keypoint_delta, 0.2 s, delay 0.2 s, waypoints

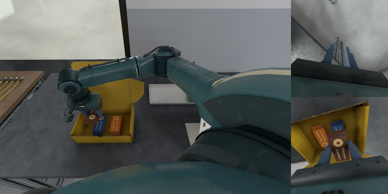R -224 452 337, 0 99 16, -100 0 -1, 47. L -443 386 -22, 0 100 0, -77 0 -64, 30. Base. Head -40 46. Camera 571, 0 72 70, 100 0 0

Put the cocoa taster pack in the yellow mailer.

R499561502490499499510499497 L501500499498500502498501502 B500500500 E500500
